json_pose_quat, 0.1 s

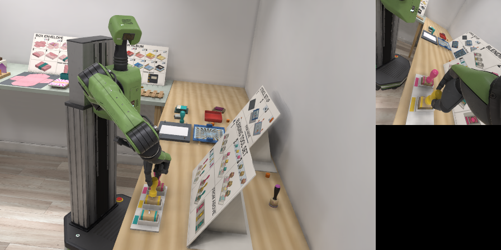R 484 -424 107, -3 0 -100, 4 100 0, 13, tips 15 27 124, 15 65 125, 7 45 62, -11 43 55. Base. Camera 901 -1198 675, -35 85 -39, 90 42 10
{"arm": {"position": [0.484, -0.424, 0.107], "rotation": [0.014, -0.022, -1.000, -0.001], "gripper": 0.013, "thumb": [0.015, 0.027, 0.124], "index": [0.015, 0.065, 0.125], "middle": [0.007, 0.045, 0.062], "ring": [-0.011, 0.043, 0.055]}, "base": [0.000, 0.000, 0.000]}

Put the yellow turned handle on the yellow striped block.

{"arm": {"position": [0.485, -0.424, 0.105], "rotation": [0.014, -0.022, -1.000, -0.002], "gripper": 0.000, "thumb": [0.016, 0.039, 0.121], "index": [0.017, 0.055, 0.122]}}
